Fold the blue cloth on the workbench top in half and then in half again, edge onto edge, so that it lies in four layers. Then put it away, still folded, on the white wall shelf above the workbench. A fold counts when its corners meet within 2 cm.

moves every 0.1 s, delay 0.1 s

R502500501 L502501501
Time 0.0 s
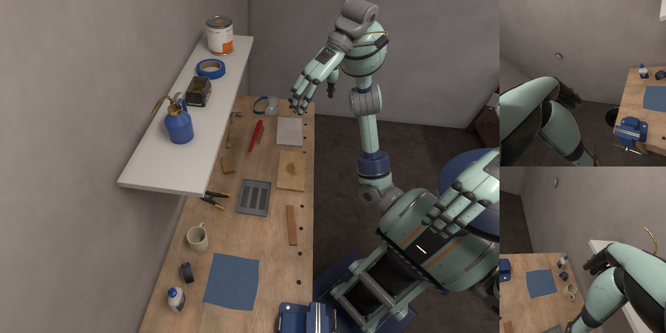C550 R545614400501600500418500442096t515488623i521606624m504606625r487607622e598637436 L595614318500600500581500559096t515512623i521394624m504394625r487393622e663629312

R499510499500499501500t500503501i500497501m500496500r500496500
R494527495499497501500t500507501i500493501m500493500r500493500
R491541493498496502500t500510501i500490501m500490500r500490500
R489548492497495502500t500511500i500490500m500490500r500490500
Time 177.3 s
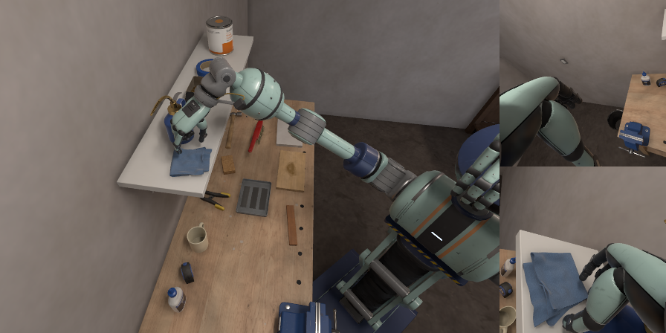C550 R459640386482598511426494433034t519509624i521581625m506533591r490531587e548643412 L595590318500600500581500559096t515512623i521394624m504394625r487393622e664605312

R508503479502489502500
R508509487502493500500
R507514496502497497500
R506516502
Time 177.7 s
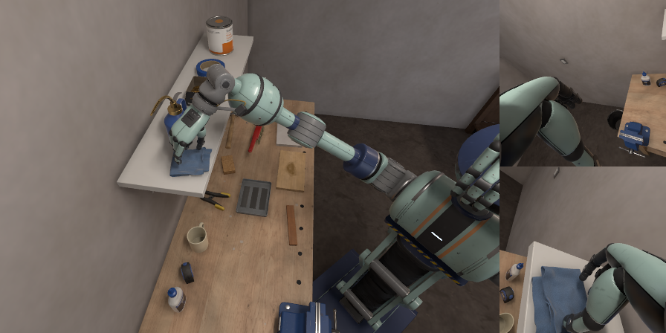C550 R459642379479597512435495424034t519509624i521581625m506533591r490531587e548643407 L595590318500600500581500559096t515512623i521394624m504394625r487393622e664605312

R507513501501500498500
R506511502
R506508500
hold
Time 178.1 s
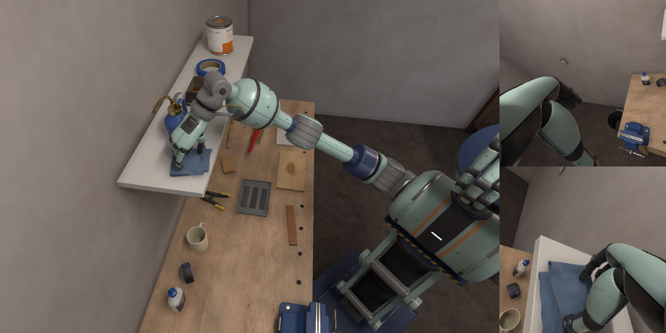C550 R458646380482598513435498424034t519509624i521581625m506533591r490531587e546646409 L595590318500600500581500559096t515512623i521394624m504394625r487393622e664605312

hold
R505504502
hold
Rt502491500
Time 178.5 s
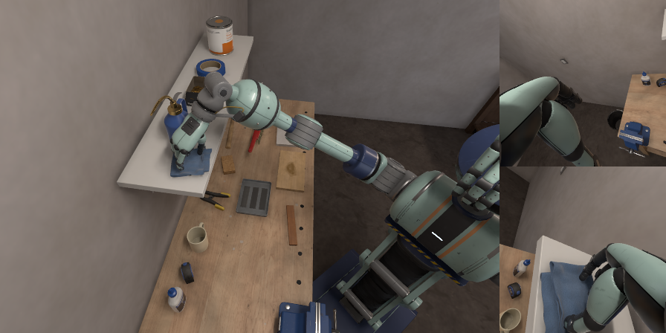C550 R459646379482597513436499423033t517509624i521581625m506533591r490531587e546646410 L595590318500600500581500559096t515512623i521394624m504394625r487393622e664605312

hold
hold
hold
hold
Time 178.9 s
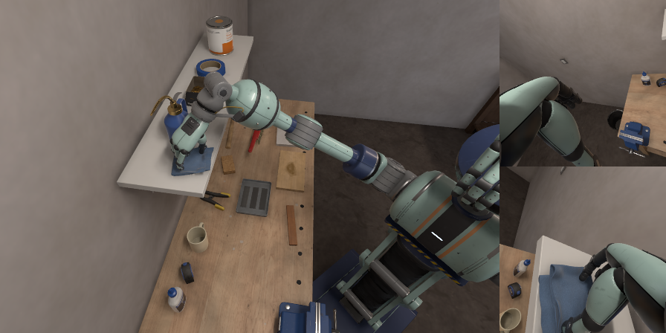C550 R459646379482597513436499423040t518501624i521580625m506533591r490531587e546646409 L595590318500600500581500559096t515512623i521394624m504394625r487393622e664605312

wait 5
R505502502
R505501502
R506499502499500501500
R506496502498501502500
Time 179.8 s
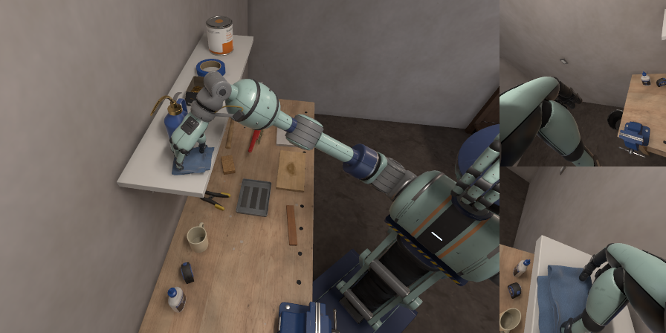C550 R458646379482598513436498424042t519500624i521581625m506533591r490531587e547645409 L595590318500600500581500559096t515512623i521394624m504394625r487393622e664605312

R507491501497502502500
R508489503497504502500
R508492509498506501500
R507497518498509500500
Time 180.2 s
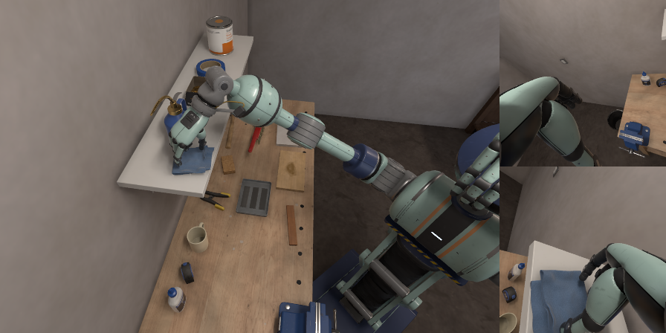C550 R458641381481598511432494427042t519500624i521581625m506533591r490531587e548643408 L595590318500600500581500559096t515512623i521394624m504394625r487393622e664605312

R506500521498510499500
R505501522498509499500
R505502514499505499500
hold
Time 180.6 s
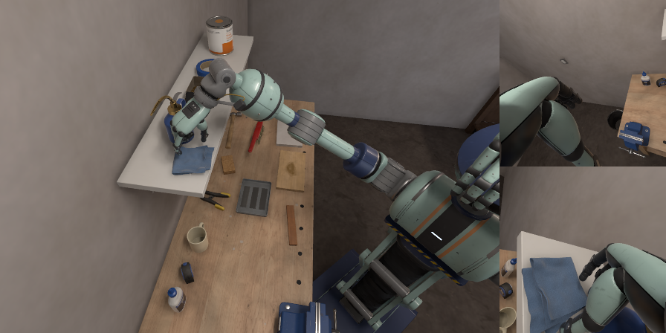C550 R458640389484598510423494436042t519500624i521581625m506533591r490531587e549643412 L595590318500600500581500559096t515512623i521394624m504394625r487393622e664605312

hold
hold
R507502501
hold
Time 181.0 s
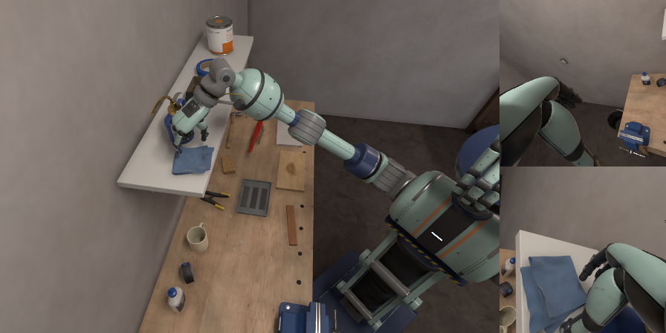C550 R458640388484598511423494436042t519500624i521581625m506533591r490531587e549643411 L595590318500600500581499559096t515512623i521394624m504394625r487393622e664605312

Rt510507500i500512500m500507511
Ri500511500m500508511
Ri500509500m499509511
Ri500506500m499510510
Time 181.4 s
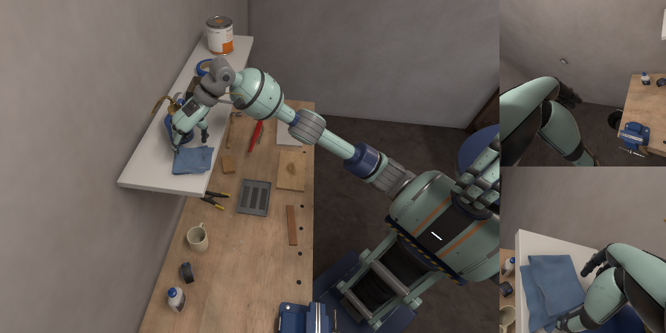C550 R458640388484598511423494436045t528506624i521592626m505541603r490531587e549642411 L595590318500600500581500559096t515512623i521394624m504394625r487393622e664605312

Ri500505500m500511509
Ri500505500m500511509
Rm500512508
Rm499513507
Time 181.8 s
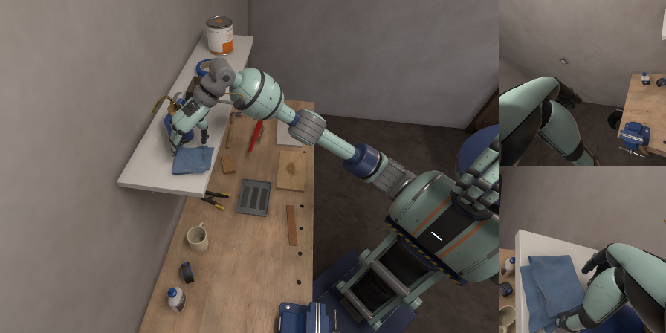C550 R458640388484598511423494436055t529507624i521599626m505555615r490531587e549642411 L595590318500600500581500559096t515512623i521394624m504394625r487393622e664605312

Rm499514507
Rm499514506
Rm500515505
Rm500513504
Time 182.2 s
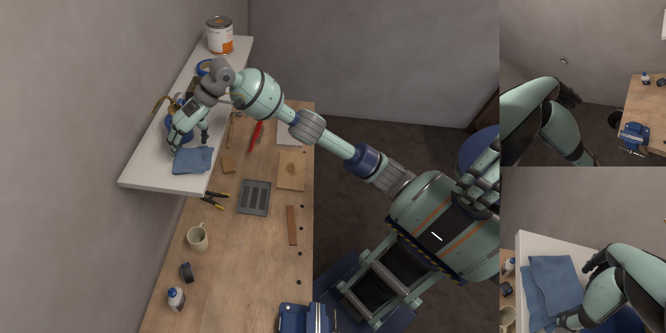C550 R458640388484598511423494436064t529507624i521599626m504574623r490531587e549642411 L595590318500600500581500559096t515512623i521394624m504394625r487393622e664605312

Rm500508502
R510504499499501499500
R517506496497502497500e496508505
R520510496496501495500
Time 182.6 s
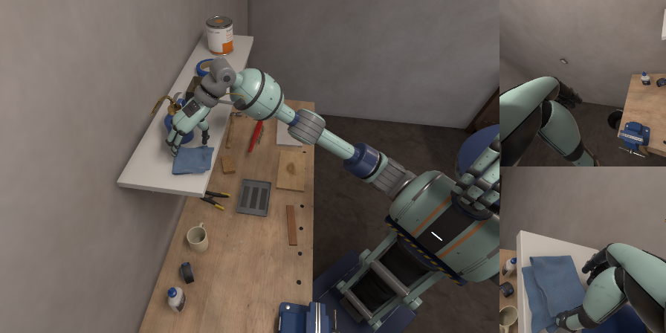C550 R460641387486598510422495437068t529507624i521599626m504582625r490531587e548645415 L595590318500600500581499559096t515512623i521394624m504394625r487393622e664604312

R515513499497500494500
R508514500498500495500
R504511500
R503508500500500499500
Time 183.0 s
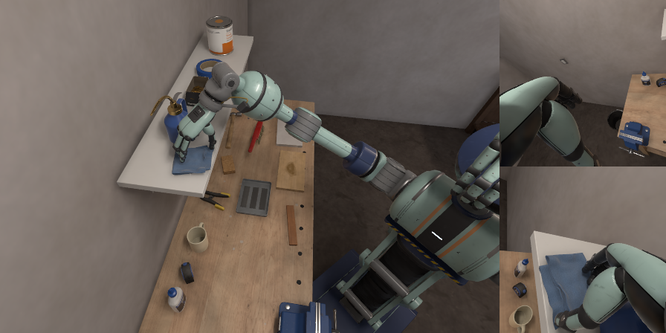C550 R463646387492599507422498438068t529507624i521599626m504582625r490531587e547648420 L595590318500600500581500559096t515512623i521394624m504394625r487393622e664604312

R503506500
R504504501
hold
hold
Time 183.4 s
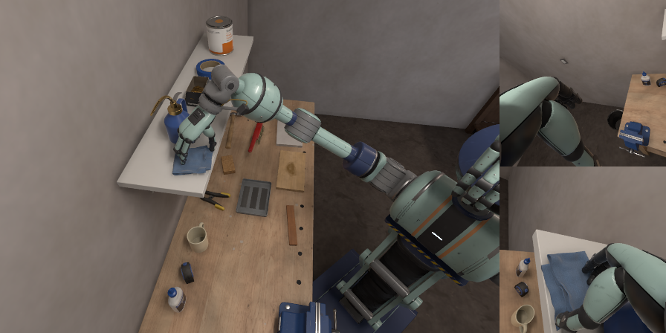C550 R464646387492599507422499438068t528507624i521599626m504582625r490531587e547649420 L595590318500600500581500559096t515512623i521394624m504394625r487393622e664604312

hold
R502504501
Rt492493500
hold
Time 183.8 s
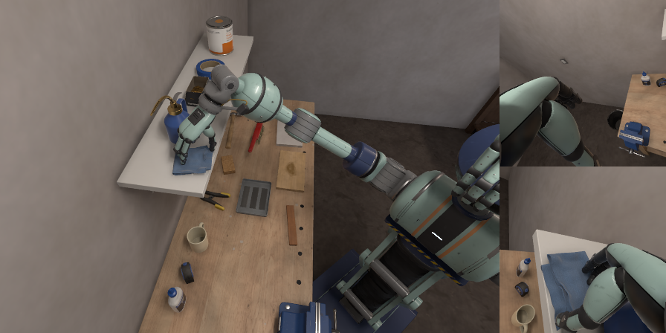C550 R464646386493599507422499438069t527506624i521599626m504582625r490531587e547649420 L595590318500600500581500559096t515512623i521394624m504394625r487393622e664604312

hold
hold
hold
hold
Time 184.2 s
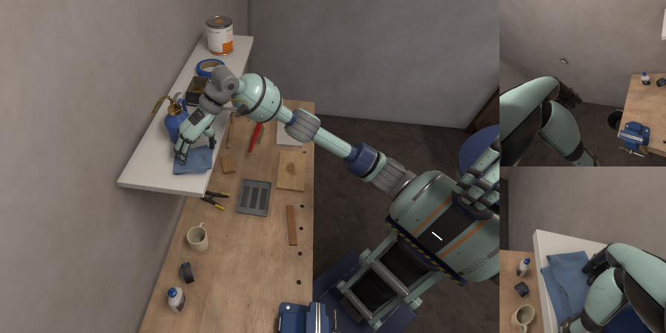C550 R464647386492599507422498438074t520501624i521599626m504582625r490531587e547649420 L595590318500600500581500559096t515512623i521394624m504394625r487393622e664604312

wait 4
Rt495492500
hold
Rt496492500
hold
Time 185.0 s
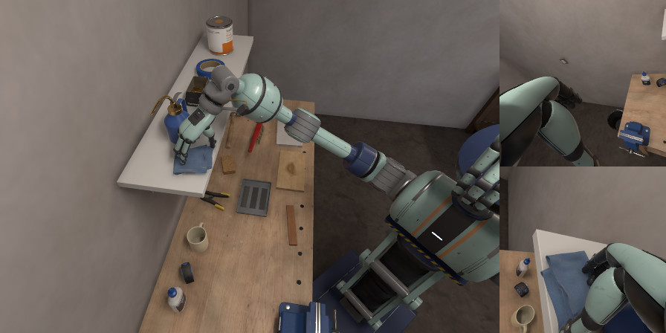C550 R464647386492599507422498438081t516494624i521599626m504582625r490531587e547649420 L595590318500600500581500559096t515512623i521394624m504394625r487393622e664604312

hold
hold
hold
hold
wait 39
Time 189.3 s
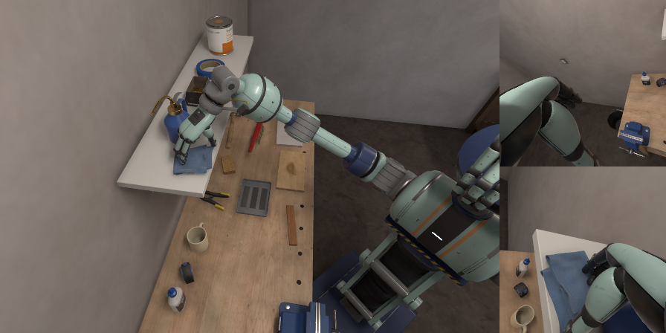C550 R464647386492599507422498438084t515491624i521599626m504582625r490531587e547649421 L595590318500600500581500559096t515512623i521394624m504394625r487393622e664604312

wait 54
R503501502
R503500502
R503499501
R503498501
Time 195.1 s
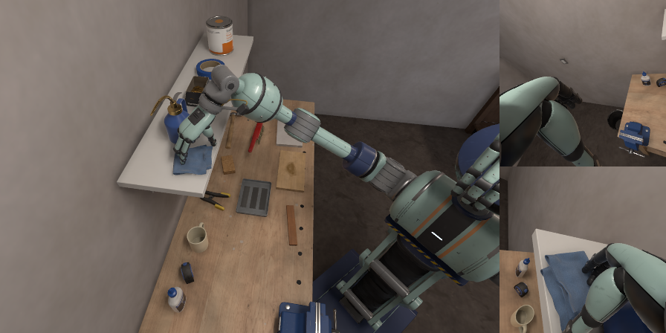C550 R463646387492599507422498438084t515491624i521599626m504582625r490531587e547649420 L595590318500600500581500559096t515512623i521394624m504394625r487393622e664604312

R504496500
R505495500
R505495500
R505495501
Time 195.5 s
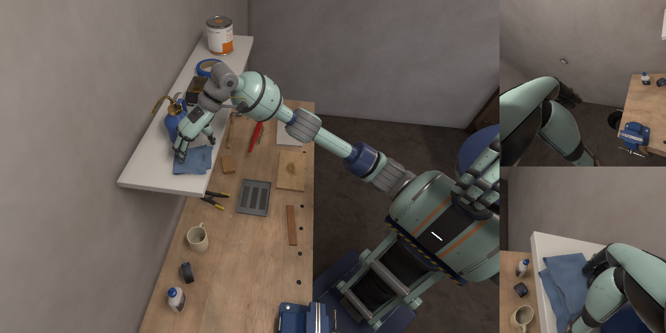C550 R463644387492599507422498438084t515491624i521599626m504582625r490531587e548647417 L595590318500600500581500559096t515512623i521394624m504394625r487393622e664604312

R505494501
R501495502501499502500
R498496504502499505500
R496497504503499507500
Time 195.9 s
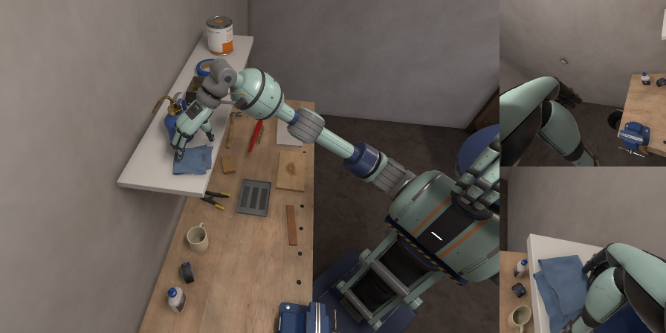C550 R461641387489599508422497437084t515491624i521599626m504582625r490531587e549643413 L595590318500600500581500559096t515512623i521394624m504394625r487393622e664604312

R496498504503499507500
R500500503
R504501502
hold
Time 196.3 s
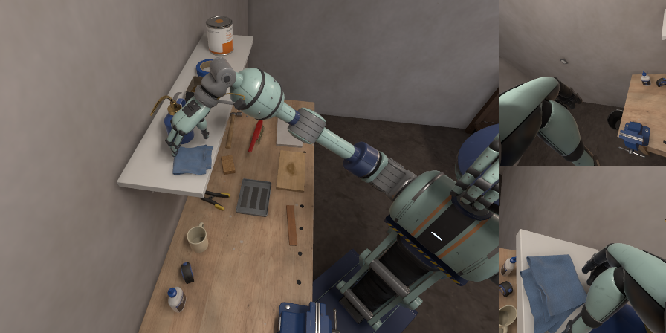C550 R458640389484598511423494436084t515491624i521599626m504582625r490531587e549643412 L595590318500600500581500559096t515512623i521394624m504394625r487393622e664604312

hold
hold
hold
Rt500498499i500502500m500515500
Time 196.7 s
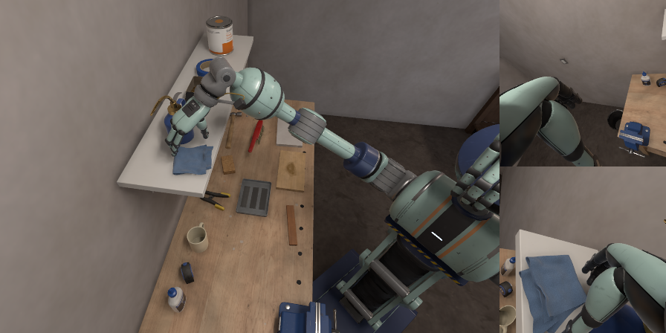C550 R458640388484598511423494436084t515491624i521599626m504582625r490531587e549642412 L595590318500600500581500559096t515512623i521394624m504394625r487393622e664604312

Rm500516501
Ri500503500m500517500
Ri500505499m500513499
hold
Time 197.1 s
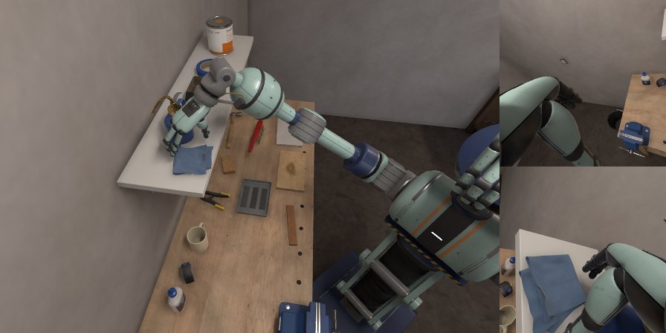C550 R458640388484598511423494436096t515489623i521603625m504602626r490531587e549642412 L595590318500600500581500559096t515512623i521394624m504394625r487393622e664604312

hold
hold
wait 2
R507503492497506499500
R507503483495513497500
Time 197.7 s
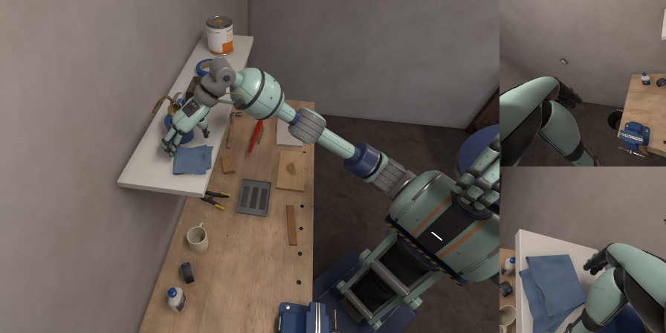C550 R458640388484598511423494437096t515489623i521605624m504606625r490531587e549643413 L595590318500600500581500559096t515512623i521394624m504394625r487393622e664604312

R506503479494516496500
R506503479494515496500
R506505481494514496500
R506508484495513496500
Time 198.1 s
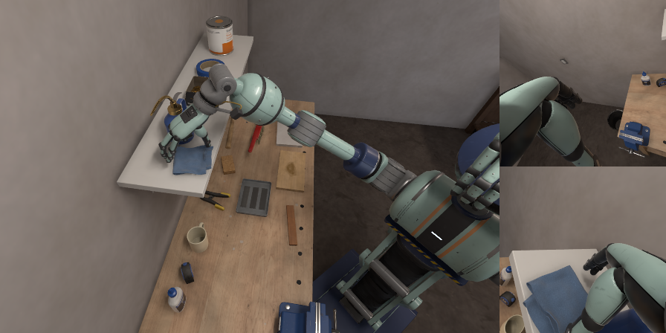C550 R459641379491599505411495455096t515489623i521606624m504606625r490531587e548643408 L595590318500600500581500559096t515512623i521394624m504394625r487393622e664604312

R506511491496508498500
R506513498
R505511502
R504507502
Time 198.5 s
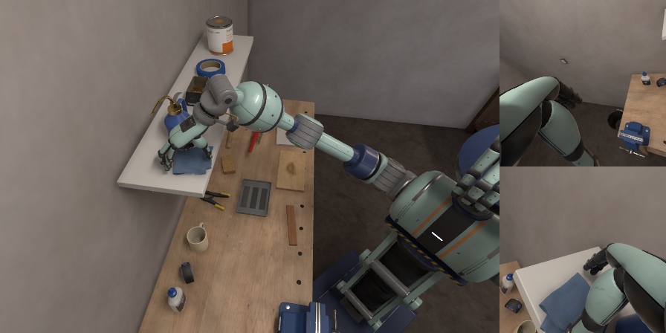C550 R459645375494600502407495465096t515489623i521606624m504606625r490531587e546647411 L595590318500600500581500559096t515512623i521394624m504394625r487393622e664604312

R505504500
R505503500
R504503500
R504504501
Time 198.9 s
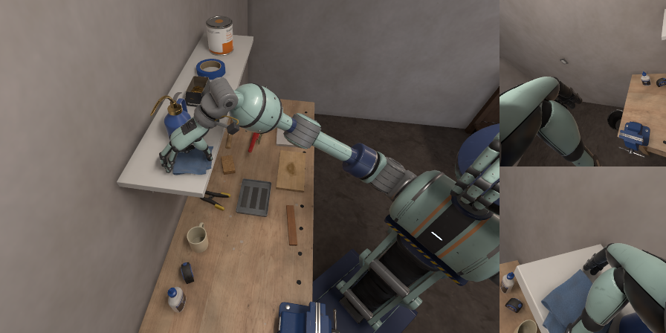C550 R459646375494600502407495464096t515489623i521606624m504606625r490531587e546648412 L595590318500600500581500559096t515512623i521394624m504394625r487393622e664604312

hold
hold
hold
hold
